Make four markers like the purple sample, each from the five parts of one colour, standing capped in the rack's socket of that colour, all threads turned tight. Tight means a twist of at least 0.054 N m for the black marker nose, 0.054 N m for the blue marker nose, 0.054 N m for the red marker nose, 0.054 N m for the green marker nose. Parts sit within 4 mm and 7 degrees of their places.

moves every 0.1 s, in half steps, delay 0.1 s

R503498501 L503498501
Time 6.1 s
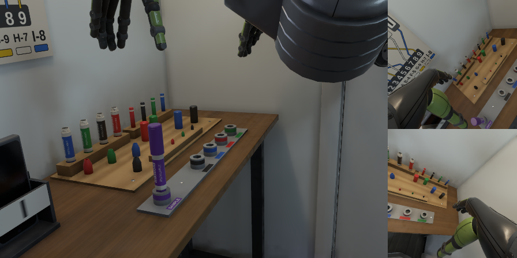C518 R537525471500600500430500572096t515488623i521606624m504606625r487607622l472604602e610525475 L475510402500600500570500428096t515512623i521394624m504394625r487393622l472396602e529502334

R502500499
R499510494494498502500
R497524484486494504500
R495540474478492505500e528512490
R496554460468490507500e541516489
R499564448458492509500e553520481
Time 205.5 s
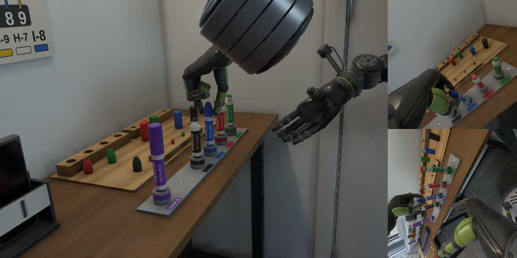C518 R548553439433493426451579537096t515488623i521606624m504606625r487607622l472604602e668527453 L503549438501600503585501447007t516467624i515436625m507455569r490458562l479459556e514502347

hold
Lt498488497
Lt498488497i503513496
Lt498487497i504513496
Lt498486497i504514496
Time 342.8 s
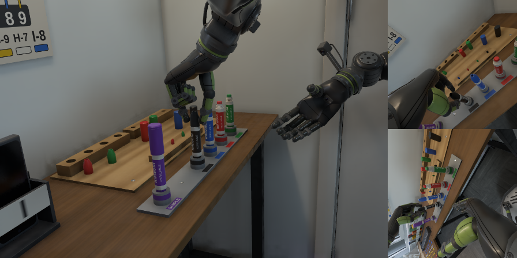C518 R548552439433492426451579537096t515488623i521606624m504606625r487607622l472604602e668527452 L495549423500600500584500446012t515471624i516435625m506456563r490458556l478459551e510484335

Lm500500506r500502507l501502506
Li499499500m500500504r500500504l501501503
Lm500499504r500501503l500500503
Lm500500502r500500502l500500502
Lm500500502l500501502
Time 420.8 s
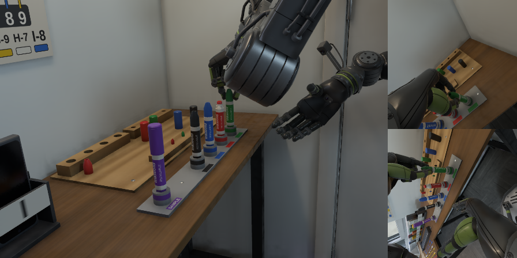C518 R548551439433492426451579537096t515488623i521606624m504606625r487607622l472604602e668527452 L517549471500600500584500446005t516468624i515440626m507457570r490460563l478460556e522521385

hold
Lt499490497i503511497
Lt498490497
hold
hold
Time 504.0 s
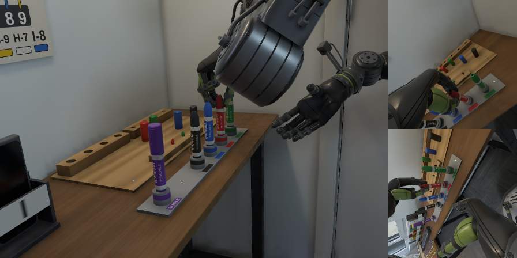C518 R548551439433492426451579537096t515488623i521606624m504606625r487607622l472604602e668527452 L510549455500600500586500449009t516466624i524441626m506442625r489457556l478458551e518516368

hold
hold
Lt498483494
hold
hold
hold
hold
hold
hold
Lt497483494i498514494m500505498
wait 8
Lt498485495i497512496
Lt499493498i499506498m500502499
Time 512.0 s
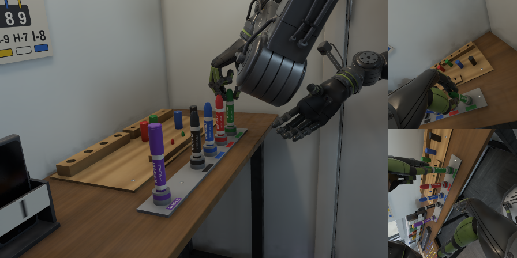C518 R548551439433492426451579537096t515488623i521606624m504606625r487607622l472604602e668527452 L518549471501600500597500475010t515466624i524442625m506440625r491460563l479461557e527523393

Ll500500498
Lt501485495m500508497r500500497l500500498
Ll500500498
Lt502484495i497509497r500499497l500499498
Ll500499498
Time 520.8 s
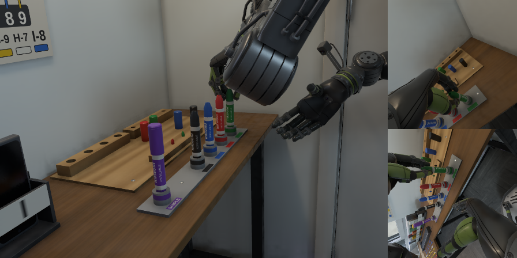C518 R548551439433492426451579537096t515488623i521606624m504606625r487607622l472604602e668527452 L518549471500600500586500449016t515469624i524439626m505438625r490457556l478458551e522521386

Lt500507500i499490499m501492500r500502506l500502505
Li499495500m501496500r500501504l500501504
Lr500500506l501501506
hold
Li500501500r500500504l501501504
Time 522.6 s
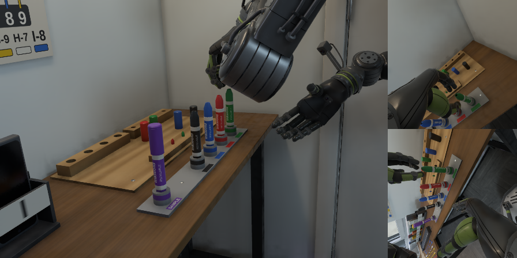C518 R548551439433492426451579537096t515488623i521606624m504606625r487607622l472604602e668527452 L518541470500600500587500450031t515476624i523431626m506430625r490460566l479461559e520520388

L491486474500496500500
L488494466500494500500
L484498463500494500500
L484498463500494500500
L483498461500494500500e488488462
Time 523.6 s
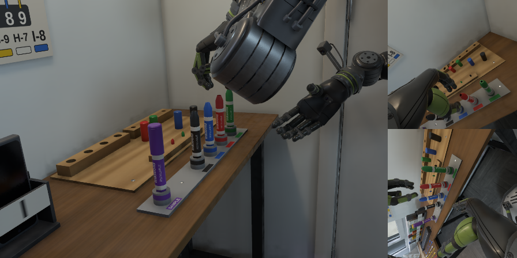C518 R548551439433492426451579537096t515488623i521606624m504606625r487607622l472604602e668527452 L509538452500600500591500459031t515476624i523431626m506430625r490460566l479461559e517516371

L481498456500494500500
L479498457500492500500
L482498458500492500500
L484498459498494501500
L483498461498494501500
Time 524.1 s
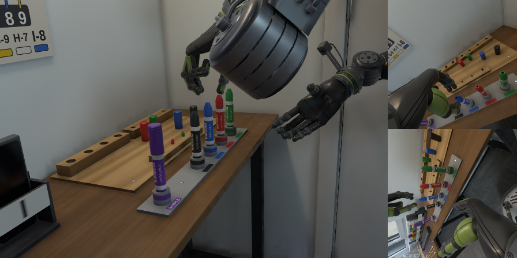C518 R548551439433492426451579537096t515488623i521606624m504606625r487607622l472604602e668527452 L504538440500600501594500465031t515476624i523431626m506430625r490460566l479461559e516511357

L483500461500494500500e493466455
L483500461500494500500
L482500464500494500500
L485500465500494500500
L486502469
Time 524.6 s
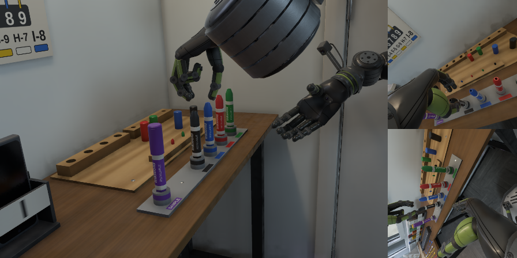C518 R548551439433492426451579537096t515488623i521606624m504606625r487607622l472604602e668527452 L498538428500600500596500471031t515476624i523431626m506430625r490460566l479461559e515500343

L490512476500496500500
L493520483498494501500
L497522493
L502520499500498500500
L503512501
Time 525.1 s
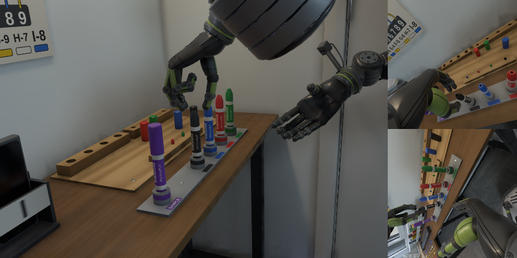C518 R548551439433492426451579537096t515488623i521606624m504606625r487607622l472604602e668527452 L496542423500600500597500474031t515476624i523431626m506430625r490460566l479461559e516498339

hold
hold
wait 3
L499498503
hold
hold
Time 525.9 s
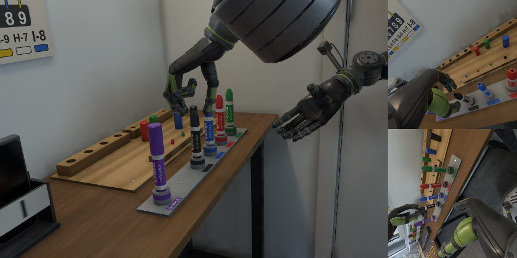C518 R548551439433492426451579537096t515488623i521606624m504606625r487607622l472604602e668527452 L496544423500600500597500475031t515476624i523431626m506430625r490460566l479461559e517498339

hold
L503504501
L503510501
L503512501500498500500
L503514501
L503514501
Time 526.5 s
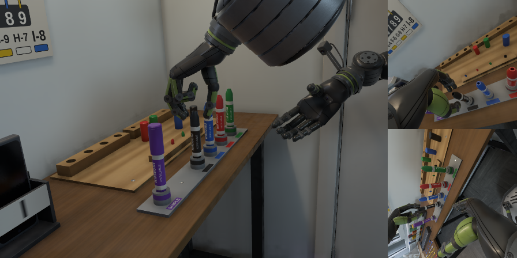C518 R548551439433492426451579537096t515488623i521606624m504606625r487607622l472604602e668527452 L496547423500600500597500475031t515476624i523431626m506430625r490460566l479461559e518499339

L501512502
L501506502
hold
hold
Lt500495500i500506500m500505500
hold
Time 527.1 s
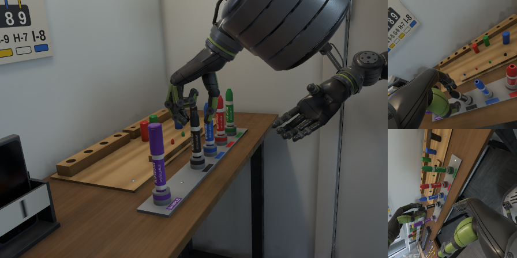C518 R548551439433492426451579537096t515488623i521606624m504606625r487607622l472604602e668527452 L496549423500600500597500475030t515476624i523431626m506431625r490460566l479461559e519500339

Lt500495500i500506500m500505500
Lt500496500i500506500m500505500
Lt500496500i500506500m500505500
Lt500496500i500506500m500505500
Lt500496500i500506500m500505500
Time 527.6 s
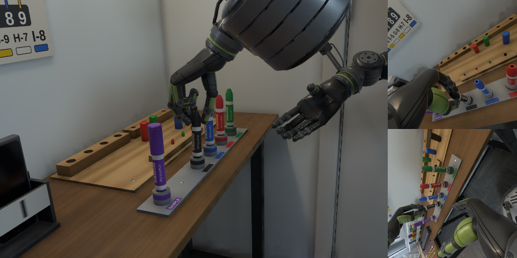C518 R548551439433492426451579537096t515488623i521606624m504606625r487607622l472604602e668527452 L496549423500600500597500475014t515469624i524440626m506439625r490460566l479461559e519500339

Lt500501500i500501499m500505500
Lt501496499i499504499m500501500
Lt501487496i499507497m500503497r500500498l500500499
Lt502482495i498509497m500505497r500500497l500500497
Lt502484495l501500497
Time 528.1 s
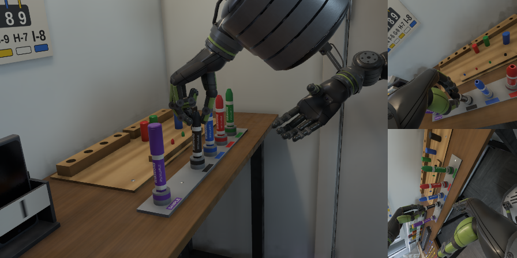C518 R548551439433492426451579537096t515488623i521606624m504606625r487607622l472604602e668527452 L496549423500600500597500475011t515468624i524443626m506442625r490460565l479461559e519500339

Li498509497r500500497
Lr500500497l501499498
Lm499506497l500500498
Lr500500497l500500498
Ll500500498
hold
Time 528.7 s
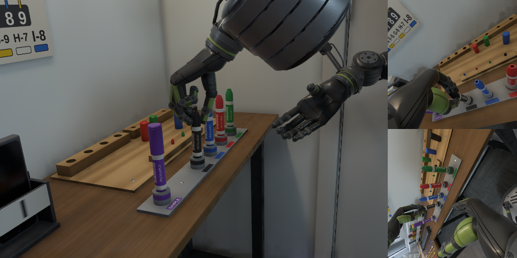C518 R548551439433492426451579537096t515488623i521606624m504606625r487607622l472604602e668527452 L496549423500600500597500475010t515467624i524442626m506442625r490460560l479461554e519500339

Lr500499497l500499498
hold
hold
L501498502498504501500
L503498501498508501500r499499499l500499499
L503498501500508500500
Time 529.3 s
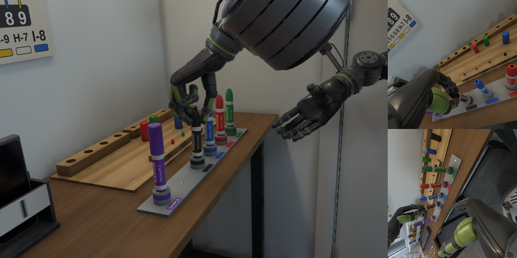C518 R548551439433492426451579537096t515488623i521606624m504606625r487607622l472604602e668527452 L496549423499600500596500474010t515467624i524442626m506442625r490459557l479459552e518499339

L501498502500508500500
L501498502500510500500t501486496m500505498r500498499
L500498500500510500500
L501496502500510500500
L501498502500508500500
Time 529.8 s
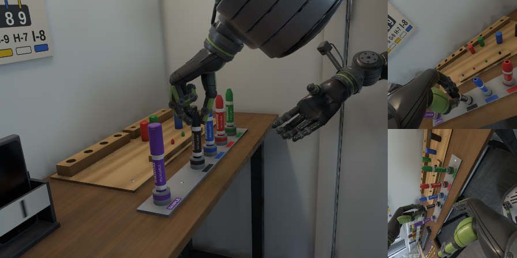C518 R548551439433492426451579537096t515488623i521606624m504606625r487607622l472604602e668527452 L496549423499600500594501466010t515467624i524442626m506442625r490457556l478458551e517496337

L503498501500508500500t500485495i498511496m500506498
L503498501500510500500t501483494i497512495m500507497
L503498501500508500500t501481493i497513495
Lt501480493m500508496
L501496502500504500500
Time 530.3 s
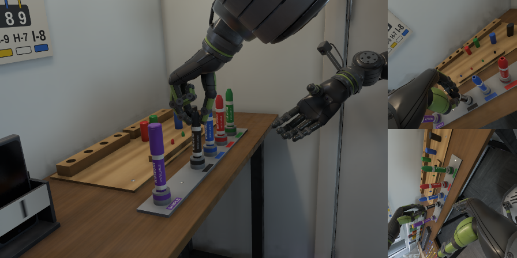C518 R548551439433492426451579537096t515488623i521606624m504606625r487607622l472604602e668527452 L496549423499600500591501459009t516467624i524442626m506442625r490457556l478458551e516493336

Lt500481493
L503498501500502500500
L503498501500504500500
hold
L503498501499504498500
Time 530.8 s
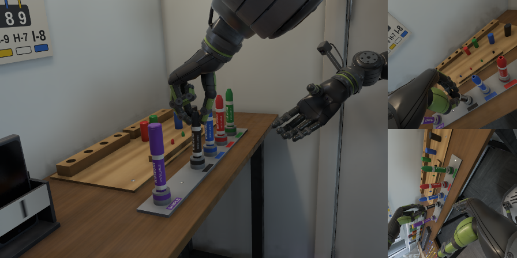C518 R548551439433492426451579537096t515488623i521606624m504606625r487607622l472604602e668527452 L496549423499600500590501456009t516466624i524442626m506442625r490457556l478458551e516492335

hold
L501496502500504500500
hold
L503498501500504500500
hold
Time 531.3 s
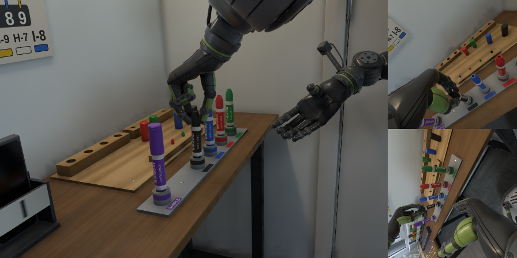C518 R548551439433492426451579537096t515488623i521606624m504606625r487607622l472604602e668527452 L496549423500600500589500454009t516466624i524442626m506442625r490457556l478458551e515491335

L503498501500504500500
Lt498481493i497514495m500507497
L503498501500504500500
hold
L503498501500504500500
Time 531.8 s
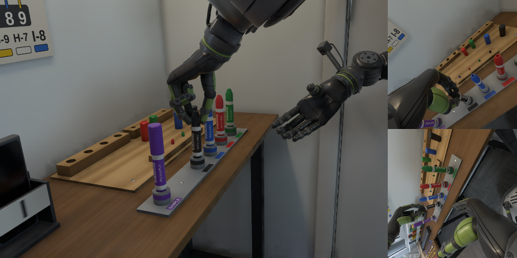C518 R548551439433492426451579537096t515488623i521606624m504606625r487607622l472604602e668527452 L496549423500600500587500451009t516466624i525442626m506442625r490457556l478458551e515489334

hold
L503498501500504500500
hold
L501498502500500500500
hold
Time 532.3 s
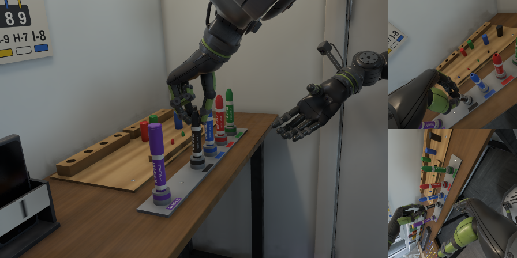C518 R548551439433492426451579537096t515488623i521606624m504606625r487607622l472604602e668527452 L496549423499600500586501449009t516466624i525442626m506442625r490457556l478458551e514489334

hold
L503498501
Lt497481493
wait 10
Lt496481493
hold
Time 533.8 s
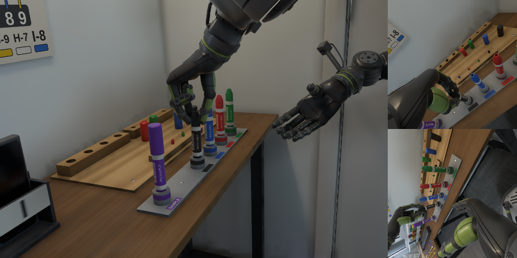C518 R548551439433492426451579537096t515488623i521606624m504606625r487607622l472604602e668527452 L496549423499600500586501449009t516466624i525442626m506442625r490457556l478458551e515489334

hold
hold
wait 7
Lt498491497i498507497m500504498
Lt499500500i500501500m500501500
Lt500502500i500498500m500498500
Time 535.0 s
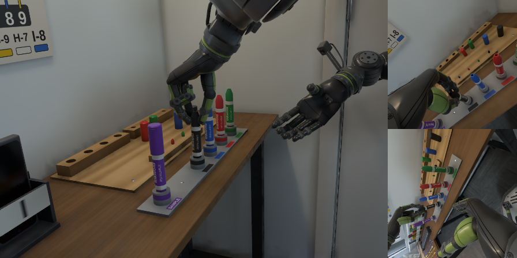C518 R548551439433492426451579537096t515488623i521606624m504606625r487607622l472604602e668527452 L496549423499600500586501449010t515467624i525442626m506442625r490457556l478458551e515489334

Lt500504500i500496500m500495500
Lt499510500i500487500m500489500r500501502l500501501
Lt499510500i499488499m500489500r500504504l501503503
Lt500505500i499493499m500494500r500501505l500502505
Li499499499r500501503
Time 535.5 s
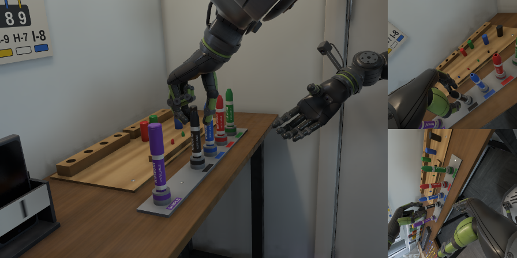C518 R548551439433492426451579537096t515488623i521606624m504606625r487607622l472604602e668527452 L496549423499600500586501449032t515477625i525430626m506431625r490459559l479461553e514489334

Lt500498500i499501500r500499504l500500502
Lt500499500l500499503
Li500501500r500499503
Lr500500502l501500502
Ll501500501
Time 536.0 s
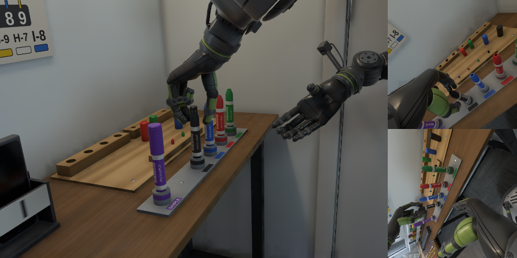C518 R548551439433492426451579537096t515488623i521606624m504606625r487607622l472604602e668527452 L496549423499600500586501449031t515476624i524430625m506430625r490458564l478460558e514488334

Lr500501501
Lr500501501l500500501
L501494502
L501486502r500501501
L501478502
L501470502
L501466502500502500500
